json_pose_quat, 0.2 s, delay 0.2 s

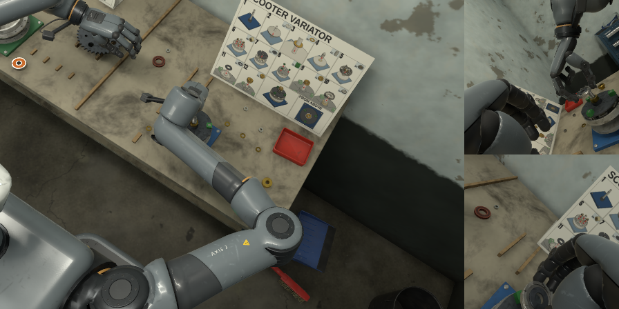R 579 -28 143, -1 0 -100, 98 18 -1, 35, tips 17 20 123, 26 73 124, 6 71 124, -14 43 56. L 599 190 186, 16 -51 -84, -25 81 -54, 31, tips 17 -23 123, 26 -70 124, 6 -71 125, -15 -71 121. Base. Camera 103 -277 1106, 41 7 -91, 52 -84 17
{"right": {"position": [0.579, -0.028, 0.143], "rotation": [0.004, -0.639, -0.769, 0.001], "gripper": 0.035, "thumb": [0.017, 0.020, 0.123], "index": [0.026, 0.073, 0.124], "middle": [0.006, 0.071, 0.124], "ring": [-0.014, 0.043, 0.056]}, "left": {"position": [0.599, 0.190, 0.186], "rotation": [0.043, -0.143, 0.949, -0.277], "gripper": 0.031, "thumb": [0.017, -0.023, 0.123], "index": [0.026, -0.070, 0.124], "middle": [0.006, -0.071, 0.125], "ring": [-0.015, -0.071, 0.121]}, "base": [0.000, 0.000, 0.000]}

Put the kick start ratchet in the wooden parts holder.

{"right": {"position": [0.585, 0.008, 0.137], "rotation": [0.003, -0.639, -0.769, 0.000], "gripper": 0.021, "thumb": [0.018, 0.030, 0.121], "index": [0.026, 0.067, 0.123], "middle": [0.006, 0.068, 0.123], "ring": [-0.013, 0.043, 0.056]}, "left": {"thumb": [0.017, -0.023, 0.124], "middle": [0.006, -0.070, 0.125]}}
